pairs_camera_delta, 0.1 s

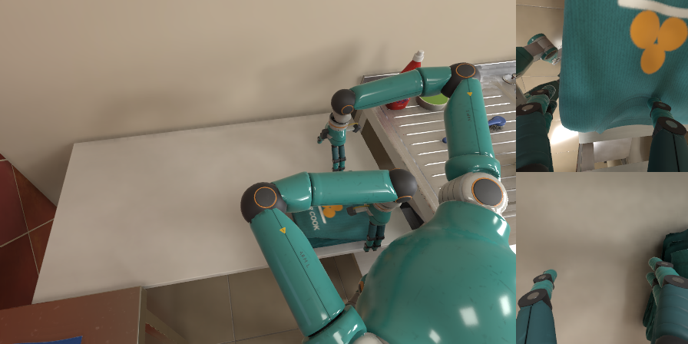R 244 -57 1031, 0 60 80, 29 76 -58, 126, tips 0 -75 146, 12 74 146, -12 73 146. L 299 142 850, -2 48 87, -14 -87 48, 126, tips 0 75 145, 12 -74 147, -12 -74 147. Base. Camera 842, 0 -60 -80

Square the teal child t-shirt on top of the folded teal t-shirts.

R: position x=+0 y=+0 z=+0 thumb thumb_x=+0 thumb_y=+0 thumb_z=+0 index index_x=+0 index_y=+0 index_z=+1 middle middle_x=+0 middle_y=+0 middle_z=+0 | L: position x=-1 y=-4 z=+5 thumb thumb_x=+0 thumb_y=+0 thumb_z=+0 index index_x=+0 index_y=+0 index_z=+0 middle middle_x=+0 middle_y=+0 middle_z=+0 | base forward=+0 left=+0 turn_left=+0.0
